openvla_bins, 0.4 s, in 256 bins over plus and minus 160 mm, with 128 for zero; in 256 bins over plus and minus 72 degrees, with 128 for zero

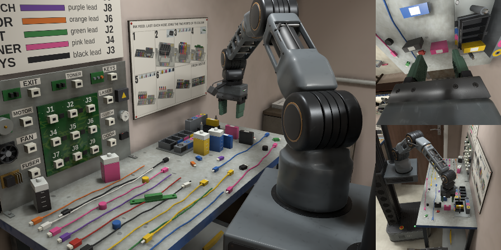R 154 -45 1245, 1 95 32, -80 -18 56, 56. Base. Camera 1301, 0 -95 -32

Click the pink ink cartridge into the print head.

128 150 135 128 128 128 153 128 128 128
